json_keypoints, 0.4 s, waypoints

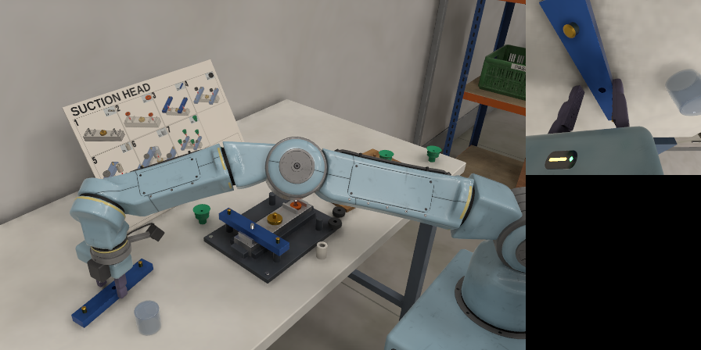R 597 473 879, 0 0 -100, -98 -18 0, 44. Base. Camera -38 772 1535, 57 -63 -53, -74 -67 0
{"arm": {"points": [597.1, 472.8, 998.7, 628.6, 479.0, 878.7, 565.2, 467.4, 878.8]}, "base": [0.0, 0.0, 0.000]}

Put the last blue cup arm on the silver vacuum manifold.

{"arm": {"points": [596.8, 472.0, 999.7, 616.9, 476.2, 879.7, 576.3, 468.9, 879.7]}, "base": [0.1, -0.5, 0.000]}
